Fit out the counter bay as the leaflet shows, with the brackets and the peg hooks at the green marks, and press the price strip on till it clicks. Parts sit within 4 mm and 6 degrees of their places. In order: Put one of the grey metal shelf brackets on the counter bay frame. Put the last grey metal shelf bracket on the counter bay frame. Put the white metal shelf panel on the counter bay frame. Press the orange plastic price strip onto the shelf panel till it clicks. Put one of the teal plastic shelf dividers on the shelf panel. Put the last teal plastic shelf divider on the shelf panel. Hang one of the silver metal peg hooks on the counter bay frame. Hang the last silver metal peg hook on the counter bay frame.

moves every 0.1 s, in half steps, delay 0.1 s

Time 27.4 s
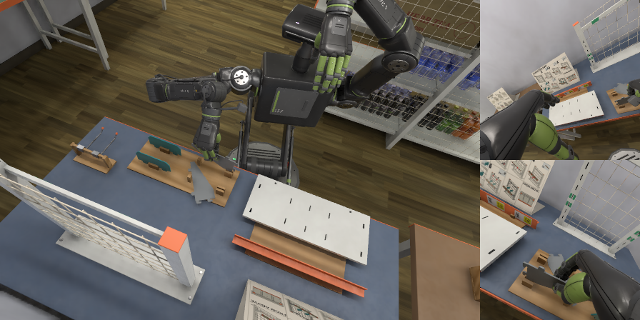C556 R499683374520598493464500407000t516539624i524552625m506552625r490543556l478542551e443671439 L562600388500600500505500600096t515512623i521394624m504394625r487393622l472396602e629593411

R502482498
R502484498
R504490498
hold
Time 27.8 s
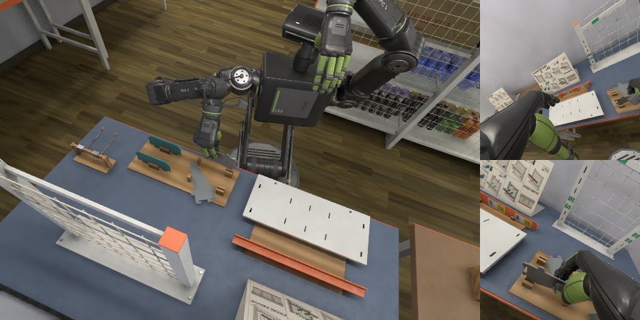C556 R500680374520598493464500407000t516539624i524552625m506552625r490543556l478542551e444672435 L562600388500600500505500600096t515512623i521394624m504394625r487393622l472396602e629593411

R502496500
hold
hold
R502496500
R502488500e500488502 L502490500e498490500
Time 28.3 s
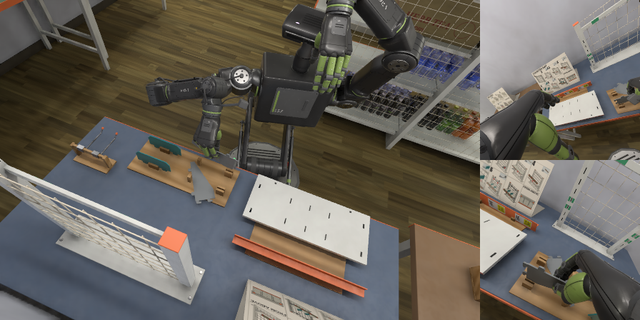C556 R500680374520598493464501407000t516539624i524552625m506552625r490543556l478542551e444672435 L562600388500600500505500600096t515512623i521394624m504394625r487393622l472396602e629593411

R502472500e500472502 L502472500e498474500
R502456498e500460500 L504458500e496460500
R502446500e502456494 L504450500e494456502
R504446500t500519492e502456494 L502448500e492456504
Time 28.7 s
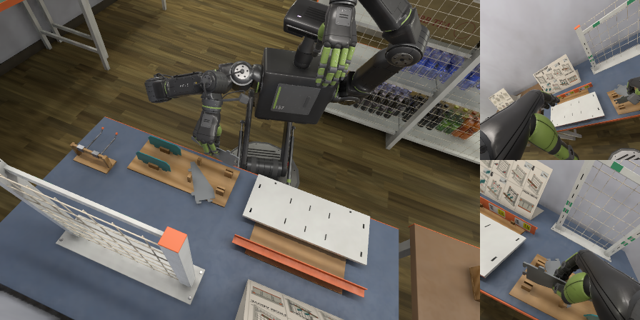C556 R500671374520598493464501407000t516539624i524552625m506552625r490543556l478542551e444665434 L562592388500600500505500600096t515512623i521394624m504394625r487393622l472396602e628585411

R502452500e500458500 L502454500e496458502
R502458500e498458504 L502458500e500458500
R502468500e496456514 L504468500e506460496
R502484500e496472516 L504484500e506476496
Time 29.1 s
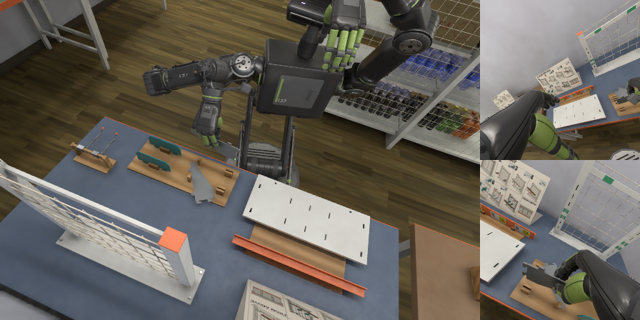C556 R500662374520598493464501407000t515539624i524552625m506552625r490543556l478542551e444656434 L562583388500600500505500600096t515512623i521394624m504394625r487393622l472396602e628576411

hold
hold
hold
hold
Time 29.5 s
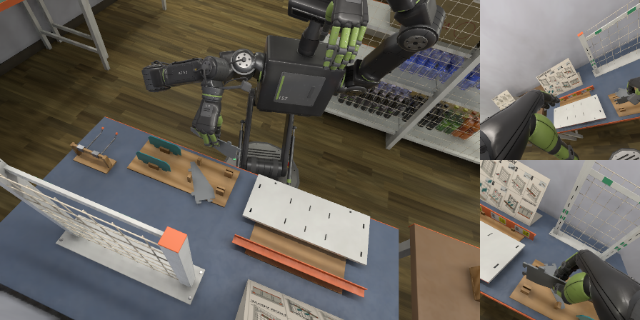C556 R499662374520598493464501407000t515539624i524552625m506552625r490543556l478542551e444655435 L562583388500600500505500600096t515512623i521394624m504394625r487393622l472396602e629575411

R492496498500504500500
R480496494500510500500
R468496488498516500500
R460494483498520500500
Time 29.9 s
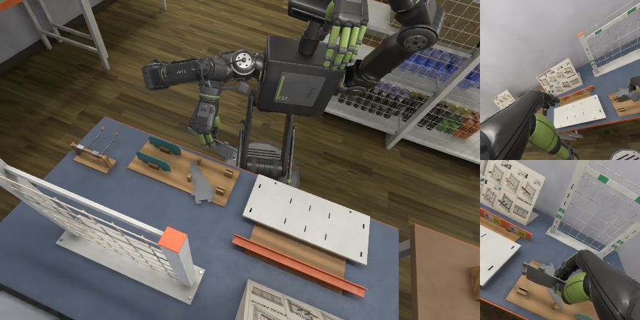C556 R495662372519598491458500409000t515539624i524552625m506552625r490543556l478542551e443654438 L562583388500600500505500600096t515512623i521394624m504394625r487393622l472396602e629575411

R452494481498524500500
R446496479498528500500
R444498479498530500500
R444498479498530502500
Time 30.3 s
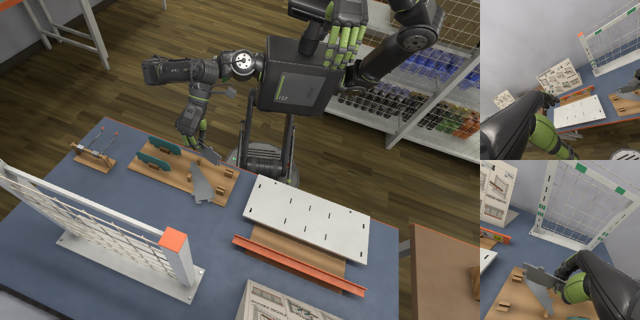C556 R485662368518598487443500418000t515539624i524552625m506552625r490543556l478542551e443652441 L562583388500600500505500600096t515512623i521394624m504394625r487393622l472396602e629575411

R446498477498528502500
R444498477498528500500
R444500479498528500500
R444500481498528500500
